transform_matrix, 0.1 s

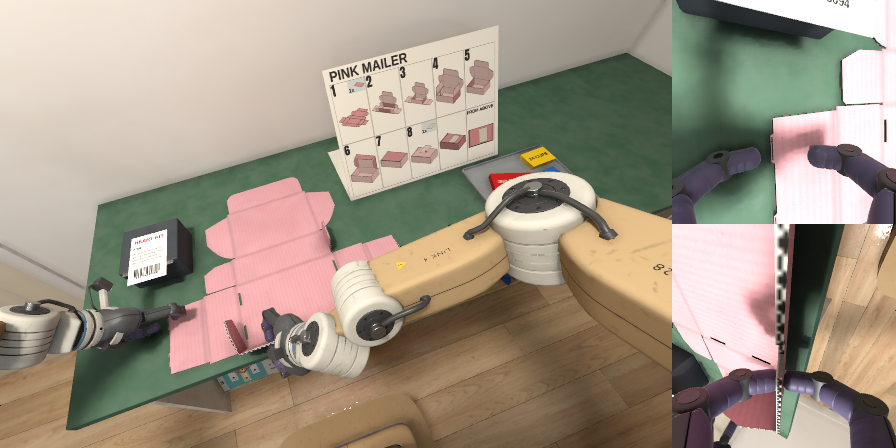R 357 66 35, 37 48 -80, -91 -2 -42, 1, tips 0 -11 131, 0 6 131. L 473 257 14, 24 -36 -90, 2 -93 38, 36, tips 0 27 130, 0 -26 130. Base. Camera 179 -48 610, 55 -12 -83, -31 -95 -7
right matrix: 0.215 -0.906 0.365 0.357 -0.879 -0.016 0.477 0.066 -0.426 -0.424 -0.799 0.035; gripper: 0.001; thumb: 0.000 -0.011 0.131; index: 0.000 0.006 0.131
left matrix: 0.972 0.016 0.236 0.473 0.104 -0.926 -0.362 0.257 0.213 0.376 -0.902 0.014; gripper: 0.036; thumb: 0.000 0.027 0.130; index: 0.000 -0.026 0.130
base: 0.000 0.000 0.000

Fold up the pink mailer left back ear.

right matrix: 0.215 -0.906 0.365 0.357 -0.879 -0.016 0.477 0.067 -0.426 -0.424 -0.799 0.037; gripper: 0.000; thumb: 0.000 -0.008 0.128; index: 0.000 0.000 0.127
left matrix: 0.972 0.016 0.236 0.473 0.103 -0.927 -0.361 0.257 0.213 0.376 -0.902 0.014; index: 0.000 -0.026 0.131
